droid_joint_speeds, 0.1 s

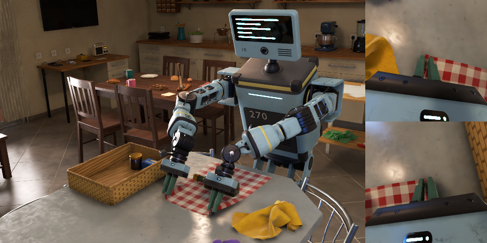R joints 109 11 -107 53 70 -52 54, 742 -117 931, 57 0 -82, 1 -100 1, 10. L joints 113 7 -117 51 79 -47 57, 742 98 929, 57 -1 -82, 1 -100 1, 10. Torso joints 456. Base. Camera 1781 793 1685, -74 -59 -32, -61 79 -3

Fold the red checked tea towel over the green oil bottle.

[0.44, 0.50, 0.01, 1.21, -0.22, -0.43, 0.62, 0.95, 0.55, 0.46, -0.05, 1.25, -0.29, -0.30, 0.73, 0.95, 0.001, 0.000, 0.000, 0.00]
